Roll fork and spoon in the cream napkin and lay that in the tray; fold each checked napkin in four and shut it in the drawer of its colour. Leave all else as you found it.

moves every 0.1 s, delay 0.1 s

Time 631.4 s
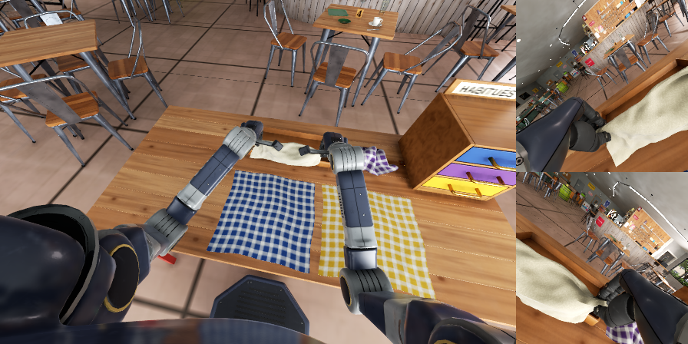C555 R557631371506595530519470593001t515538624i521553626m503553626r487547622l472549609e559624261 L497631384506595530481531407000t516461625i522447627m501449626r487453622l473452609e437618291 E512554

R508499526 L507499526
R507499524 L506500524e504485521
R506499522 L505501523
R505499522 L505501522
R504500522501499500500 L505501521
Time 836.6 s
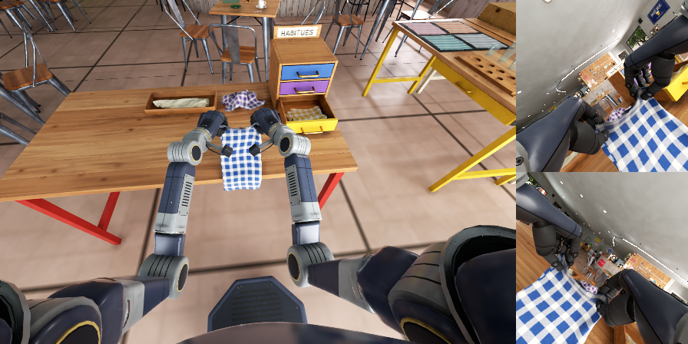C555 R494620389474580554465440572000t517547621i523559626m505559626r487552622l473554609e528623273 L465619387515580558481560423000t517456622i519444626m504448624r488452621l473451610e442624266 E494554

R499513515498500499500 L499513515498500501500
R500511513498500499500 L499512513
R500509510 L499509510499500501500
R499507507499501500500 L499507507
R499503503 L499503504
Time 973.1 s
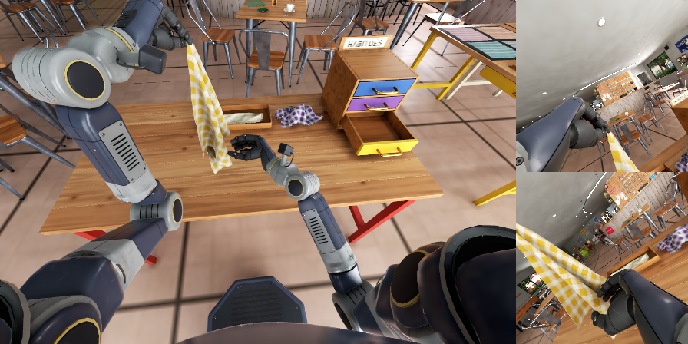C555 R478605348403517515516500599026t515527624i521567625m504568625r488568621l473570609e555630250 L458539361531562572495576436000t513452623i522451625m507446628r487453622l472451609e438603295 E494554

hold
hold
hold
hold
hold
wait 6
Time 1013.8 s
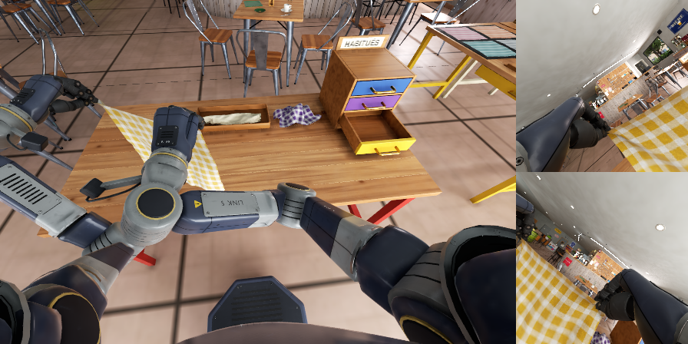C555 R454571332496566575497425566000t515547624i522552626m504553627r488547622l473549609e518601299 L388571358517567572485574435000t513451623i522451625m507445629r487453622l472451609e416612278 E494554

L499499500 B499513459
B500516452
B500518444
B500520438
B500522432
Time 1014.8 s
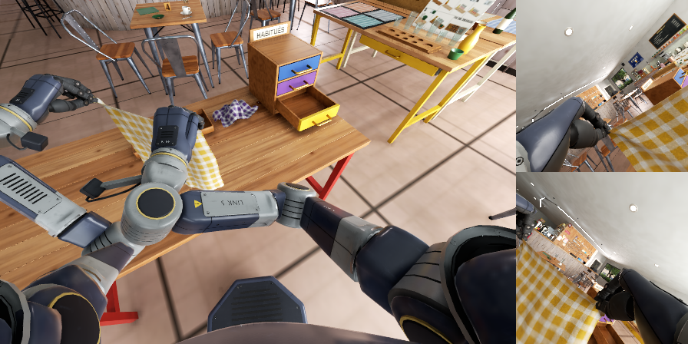C555 R454571332496566575496425566000t515547624i522553626m504553627r488547622l473549609e519601299 L388571358517567572485574435000t512451623i522452625m507445629r487453622l472451609e416612279 E494554

B500527419
B500527420
B500525422
B500524426
B500523431
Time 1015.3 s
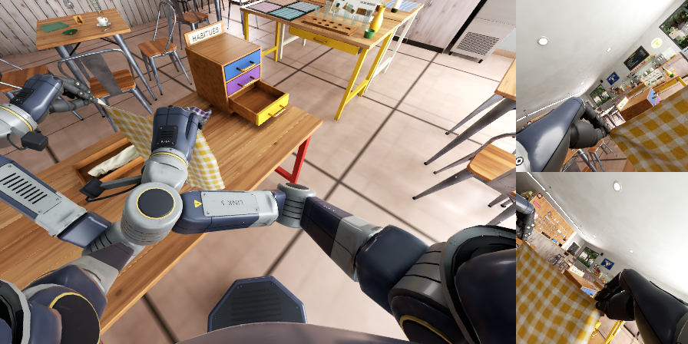C555 R454571332496566575496425566000t515547624i522553626m504552627r488547622l473549609e519601299 L388571358517567572485574435000t512451623i522452625m507445629r487453622l472451609e416612279 E494554

B500521436
B500519442
B500517448
B500514456
B499511464
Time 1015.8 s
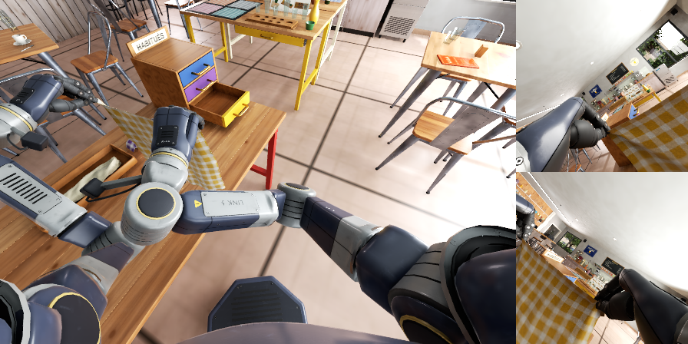C555 R454571332496566575496425566000t515547624i522553627m504552627r488547622l473549609e519601299 L388571358517567572485574435000t512451623i522452625m507445629r487453622l472451609e416612278 E494554

B499509473
B500506482
B500503491
hold
hold
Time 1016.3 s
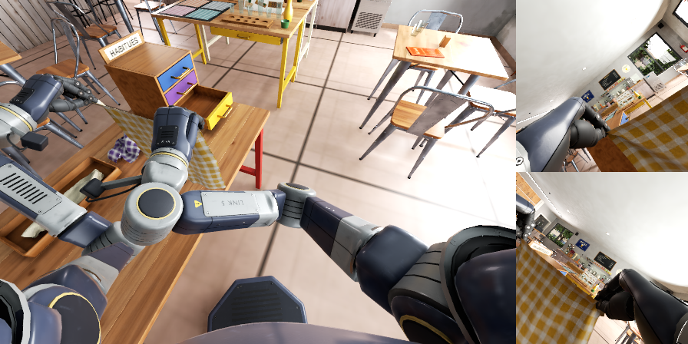C555 R454571332496566575496425566000t515547624i522553627m504552627r488547622l473549609e518601299 L388571358517567572485574435000t512451623i522452625m507445629r487453622l472451609e416612277 E494554

R502499498 L502499498
R501499499500500500500 L501499499
hold
hold
hold
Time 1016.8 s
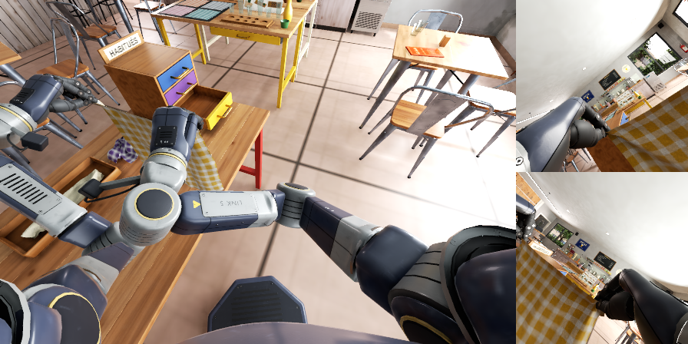C555 R454571332496566575496425566000t515547624i522553627m504552627r488547622l473549609e518600299 L388571358517567572485574435000t512451623i522452625m508445629r487453622l472451609e416612277 E494554

hold
hold
hold
L501499499
hold
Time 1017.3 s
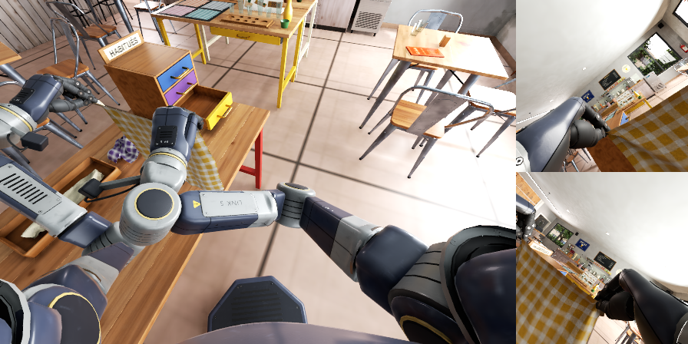C555 R454571332496566575496425566000t515547624i522553627m504552627r488547622l473549609e518600300 L388571358517567572485574435000t512451623i522452625m508445629r487453622l472451609e416612277 E494554

hold
hold
hold
hold
hold
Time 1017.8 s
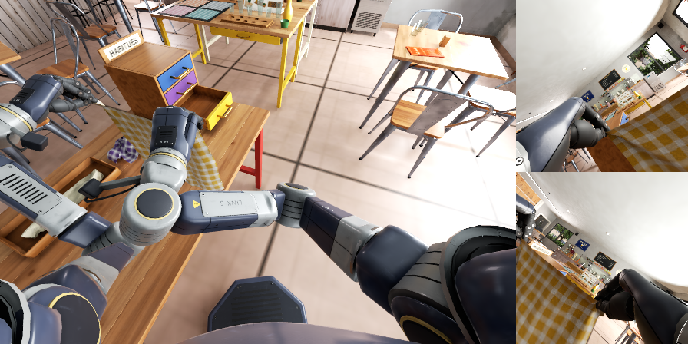C555 R454571332496566575496425566000t515547624i522553627m504552627r488547622l473549609e518600299 L388571358517567572485574435000t512451623i522452625m508445629r487453622l472451609e416612277 E494554

hold
hold
hold
hold
hold
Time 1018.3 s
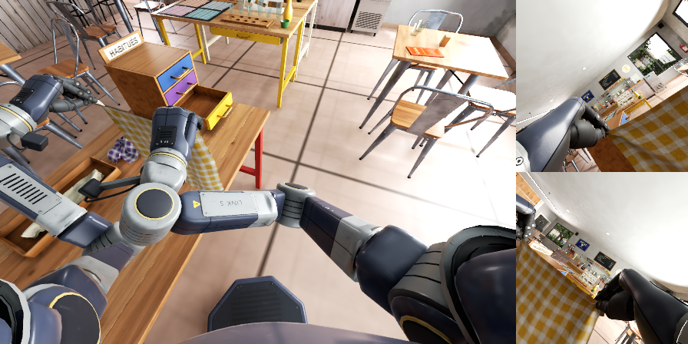C555 R454571332496566575496425566000t515547624i522553627m504552627r488547622l473549609e518600299 L388571358517567572485574435000t512451623i522452625m508445629r487453622l472451609e416612277 E494554

hold
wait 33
R501501500 L499501500
R499503502e499505495 L497503501
R497505503e498508492 L495504502
R497506503e498507492 L495505502
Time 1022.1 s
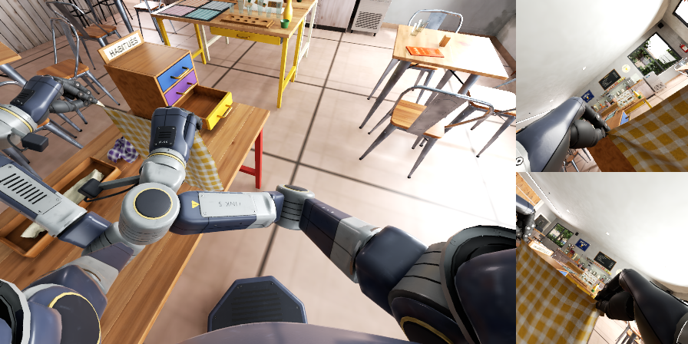C555 R452572333496566575496425566000t515547624i522553627m504552627r488547622l473549609e517602298 L387572359517567572485574435000t512451623i522452625m508445629r487453622l472451609e416612277 E494554

R498506502499501500500 L496506502
R500507502 L498507501
R502508502 L500507501
R503509502 L501508502
R504509503 L502509503499500501500
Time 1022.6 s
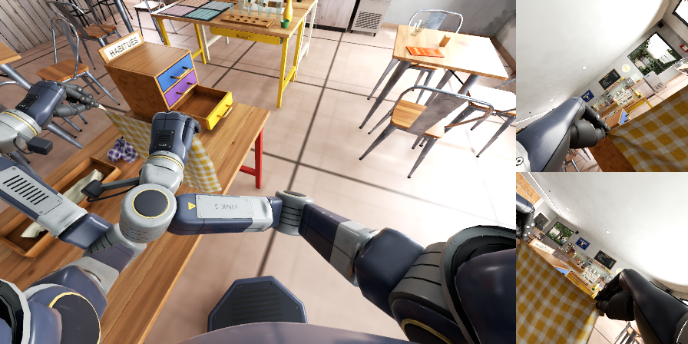C555 R451576334496567574497426567000t515547624i522553627m504552627r488547622l473549609e518604296 L385576360517567572485574435000t512451623i522452625m508445629r487453622l472451609e417613276 E494554

R504509504499500500500 L502510503
R505510504 L502510504
R505511505499500500500 L503510504499500500500
R505510506499500500500 L504510505
R506511508498500500500 L505510507499500501500
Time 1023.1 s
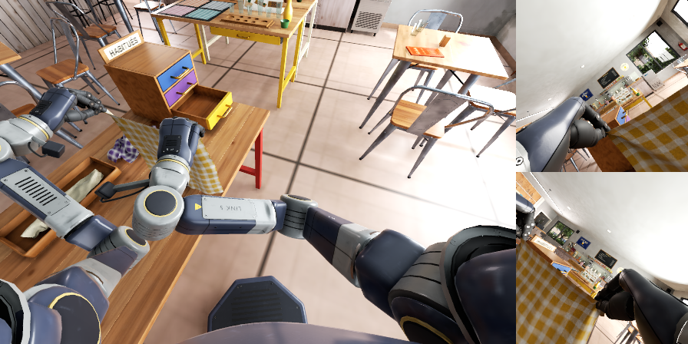C555 R452582337496568573497427568000t515547624i522553627m504552627r488547622l473549609e521607295 L386582362517569571485573433000t512451623i522452625m508445629r487453622l472451609e418615275 E494554

R507512509 L505511509499500501500
R507511511498500500500 L505511511499500501500
R508512512 L506512512498500501500
R508513513498500500500 L507512513
R509514514498500500500 L507513513498500501500
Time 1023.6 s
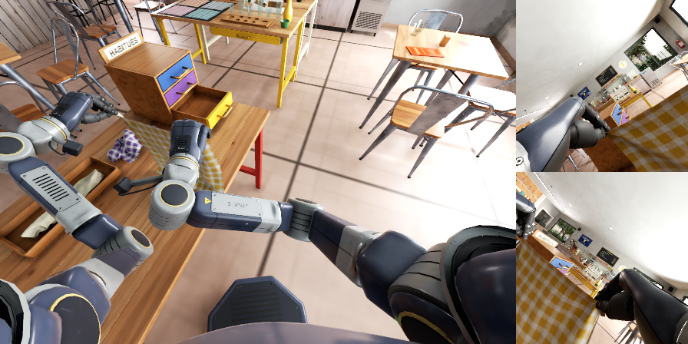C555 R454589343496570571497429570000t515548624i522553627m504552627r488547622l473549609e526610294 L388589368516571569484571431000t512451623i522452625m508445629r487453622l472451609e420615275 E494554

R509514515497500500500 L507513514
R509516516497500500500 L508514515498500501500
R510517517498500500500 L508516516
R511518518498500500500 L508516517498499501500
R510517518497500500500 L509516519497499501500
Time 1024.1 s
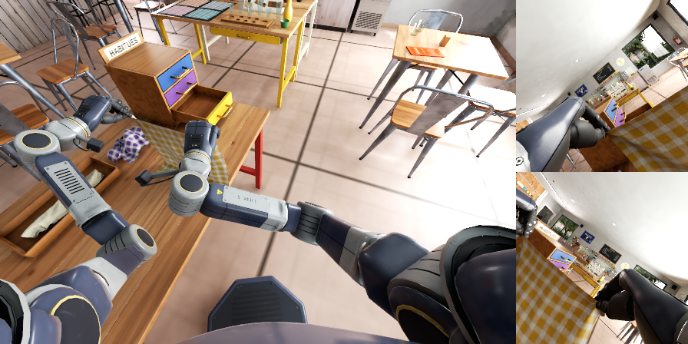C555 R458597352496573568496432573000t515548624i522553627m504552627r488547622l473549609e532613293 L392598377515573566483568428000t512451623i522452625m508445629r487453622l472451609e422615276 E494554

R511517518497500500500e511502501 L509516519498500501500
R511518518497501500500e511501501 L509516518498500501500
R511517518497500500500 L509516517498500501500
R510516517497500500500 L508515516498500501500
R510515516498500500500 L507515516498500501500
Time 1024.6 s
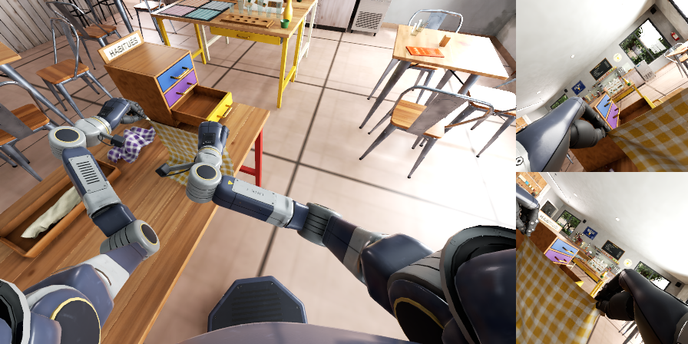C555 R461607361497576565496435576000t515548624i522553627m504552627r488547622l473549609e537614292 L396607386515577563482564425000t512451623i522452625m508445629r487453622l472451609e423614279 E494554

R510515517498500500500 L507514516498500501500
R511515518497500500500 L507514517498500501500
R511515518497500500500 L508514517498499501500
R510515517497501500500 L508514517498499501500
R510515517 L507514517498500501500
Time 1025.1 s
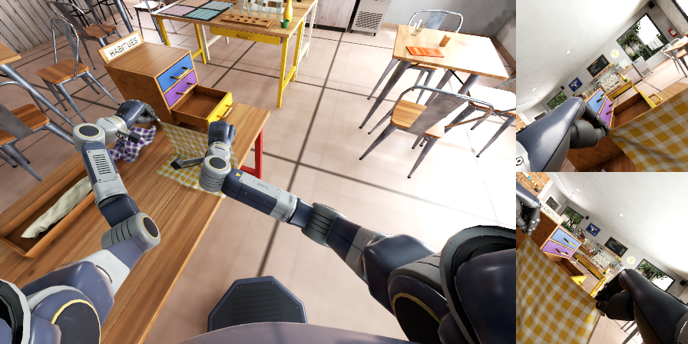C555 R465615370497579561496439579000t515548624i522553627m504552627r488547622l473549609e539615292 L399616396514579559482561423000t512451623i522452625m508445629r487453622l472451609e424611283 E494554

R510514516498500501500 L507513516498500501500
R510513515497500500500 L507511515
R510512514 L507510513499500501500
R509510513498500500500 L506508512498500501500
R507508510 L505507510
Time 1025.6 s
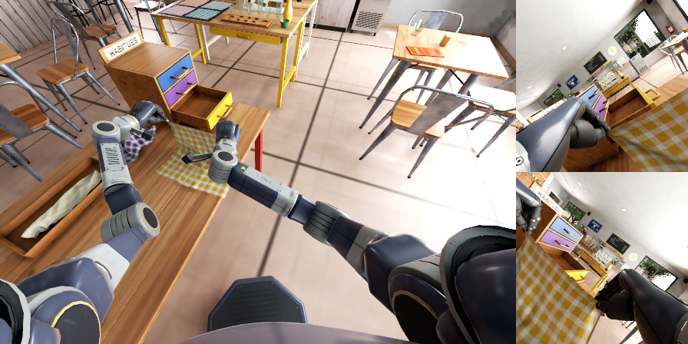C555 R468622378497581558496442581000t515548624i522553627m504552627r488547622l473549609e541614293 L402623404514582556481558421000t512451623i522452625m508445629r487453622l472451609e424606288 E494554

R506506507 L504505507
R505503504499500501500 L502502503500499501500
R504501501
hold
hold
